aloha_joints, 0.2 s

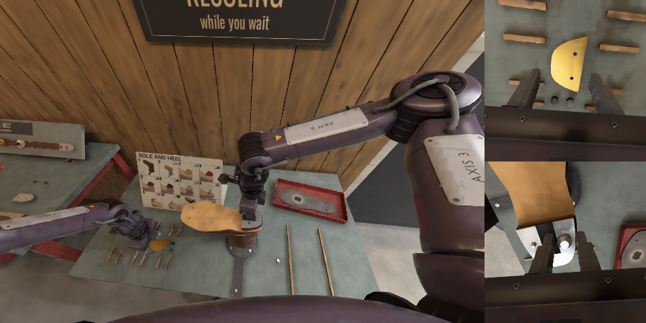R joints 107 21 -115 114 -67 7 109, 390 -50 272, 0 0 -100, 95 -30 0, 27. L joints 75 62 -122 94 -44 -11 21, 379 359 51, 0 0 -100, 99 -16 0, 62. Torso joints 849. Base. Camera 135 -4 799, 68 -5 -74, -7 -100 0
[1.303, 1.089, -2.132, 1.649, -0.776, -0.186, 0.359, 0.56, 1.867, 0.361, -2.004, 1.983, -1.166, 0.128, 1.894, 0.24, 0.849, 0.000, 0.000, 0.000]

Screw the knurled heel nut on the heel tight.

[1.304, 1.090, -2.132, 1.650, -0.777, -0.186, 0.359, 0.56, 1.921, 0.339, -2.060, 1.997, -1.108, 0.150, 1.456, 0.24, 0.848, 0.000, 0.000, 0.000]
